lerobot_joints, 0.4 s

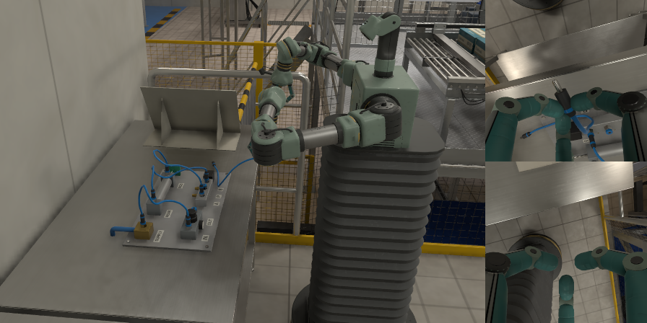R joints 89 67 -69 131 146 -139 -110, 379 -340 218, 12 -12 -99, -69 -72 0, 22, tips 0 -19 132, 17 10 133, -16 10 133. L joints 81 21 -79 119 125 -128 66, 420 49 129, 12 2 -99, -26 96 -1, 7, tips 0 14 132, 4 -9 131, -8 -9 131. Torso joints 441. Base. Camera 343 1576 912, 9 -88 -46, -100 -10 0
{"right_j1.pos": 89.1, "right_j2.pos": 66.8, "right_j3.pos": -69.4, "right_j4.pos": 130.9, "right_j5.pos": 145.9, "right_j6.pos": -138.6, "right_j7.pos": -110.4, "right_grip.pos": 16, "right_thumb_x.pos": 0.0, "right_thumb_y.pos": -18.8, "right_thumb_z.pos": 132.3, "right_index_x.pos": 16.9, "right_index_y.pos": 9.6, "right_index_z.pos": 132.9, "right_middle_x.pos": -16.5, "right_middle_y.pos": 9.8, "right_middle_z.pos": 132.8, "left_j1.pos": 80.7, "left_j2.pos": 21.3, "left_j3.pos": -79.0, "left_j4.pos": 118.6, "left_j5.pos": 124.8, "left_j6.pos": -128.2, "left_j7.pos": 65.8, "left_grip.pos": 5, "left_thumb_x.pos": 0.0, "left_thumb_y.pos": 13.9, "left_thumb_z.pos": 132.3, "left_index_x.pos": 3.7, "left_index_y.pos": -8.7, "left_index_z.pos": 131.3, "left_middle_x.pos": -7.9, "left_middle_y.pos": -8.6, "left_middle_z.pos": 130.9, "t1.pos": 441.1, "forward.pos": 0.0, "left.pos": 0.0, "turn_left.pos": 0.0}

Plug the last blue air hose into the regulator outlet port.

{"right_j1.pos": 89.1, "right_j2.pos": 67.0, "right_j3.pos": -69.3, "right_j4.pos": 131.1, "right_j5.pos": 145.9, "right_j6.pos": -138.5, "right_j7.pos": -110.4, "right_grip.pos": 16, "right_thumb_x.pos": 0.0, "right_thumb_y.pos": -18.8, "right_thumb_z.pos": 132.3, "right_index_x.pos": 17.3, "right_index_y.pos": 9.0, "right_index_z.pos": 133.4, "right_middle_x.pos": -16.3, "right_middle_y.pos": 9.8, "right_middle_z.pos": 132.8, "left_j1.pos": 80.8, "left_j2.pos": 21.2, "left_j3.pos": -79.1, "left_j4.pos": 118.7, "left_j5.pos": 124.9, "left_j6.pos": -128.2, "left_j7.pos": 66.0, "left_grip.pos": 3, "left_thumb_x.pos": 0.0, "left_thumb_y.pos": -4.4, "left_thumb_z.pos": 119.1, "left_index_x.pos": -12.4, "left_index_y.pos": 7.2, "left_index_z.pos": 112.2, "left_middle_x.pos": 10.0, "left_middle_y.pos": 6.3, "left_middle_z.pos": 112.8, "t1.pos": 441.1, "forward.pos": -0.2, "left.pos": -0.3, "turn_left.pos": 0.1}
